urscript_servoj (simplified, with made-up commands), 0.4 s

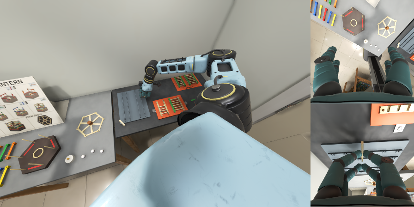R joints 51 73 -72 102 86 -58 -122, 459 -313 868, 15 27 -95, -84 55 2, 0, tips 19 -7 131, 19 8 131, -19 5 131, -19 -7 131. L joints 98 40 -70 76 -90 115 -53, 533 249 1180, 0 0 -100, 0 -100 0, 112, tips 19 66 131, 19 -66 131, -19 -66 131, -19 66 131. Torso joints 744. Base. Head -47 57. Camera 103 -52 1431, 38 -40 -84, -73 -69 0
right: servoj([0.8894, 1.2784, -1.2566, 1.7832, 1.4987, -1.0109, -2.1271])
right: rq_move(255)
right: set_thumb([0.019, -0.007, 0.131])
right: set_index([0.019, 0.008, 0.131])
right: set_middle([-0.019, 0.005, 0.131])
right: set_ring([-0.019, -0.007, 0.131])
left: servoj([1.7022, 0.7001, -1.2231, 1.3282, -1.5733, 2.0134, -0.9248])
left: rq_move(0)
left: set_thumb([0.019, 0.066, 0.131])
left: set_index([0.019, -0.066, 0.131])
left: set_middle([-0.019, -0.066, 0.131])
left: set_ring([-0.019, 0.066, 0.131])
set_torso([0.744])
set_base([0.000, 0.000, 0.0000])
set_head([-0.8143, 0.9866])

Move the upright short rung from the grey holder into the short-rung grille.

right: servoj([0.7562, 1.5868, -1.2927, 1.9618, 1.6849, -0.8848, -2.3379])
right: set_thumb([0.019, -0.002, 0.129])
right: set_index([0.019, 0.000, 0.128])
right: set_middle([-0.019, -0.001, 0.128])
right: set_ring([-0.019, -0.002, 0.128])
left: servoj([1.7023, 0.6979, -1.2242, 1.3245, -1.5751, 2.0124, -0.9270])
set_head([-0.8126, 0.9866])
